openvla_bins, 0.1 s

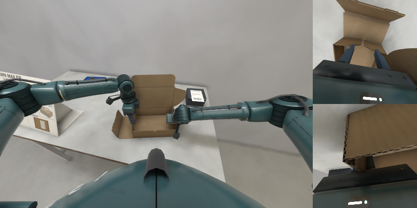R 104 98 618, -2 26 97, -100 3 -2, 10. L -126 68 568, 0 72 70, -2 -70 72, 59. Base. Head 0 45. Camera 531, 0 -71 -70

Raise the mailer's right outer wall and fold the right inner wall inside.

128 128 129 128 128 128 19 128 128 128 128 128 128 139 128 128 128 128 128
